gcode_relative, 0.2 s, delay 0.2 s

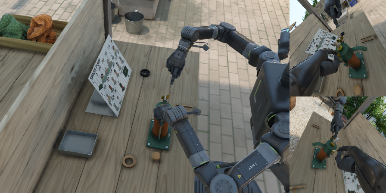R 458 -160 1057, 4 10 -99, 42 90 10, 0, tips 33 78 94, 29 110 121, 5 40 64, -10 38 58, -22 38 55. L 479 102 1001, 5 -9 -99, -43 90 -10, 0, tips 33 -78 94, 27 -113 120, 5 -40 64, -10 -38 59, -22 -37 54. Base. Camera 492 947 2000, 7 -70 -71, -99 -16 6

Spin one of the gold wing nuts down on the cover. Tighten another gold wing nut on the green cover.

T2 G91 G1 X-4.7 Y7.8 Z-0.1
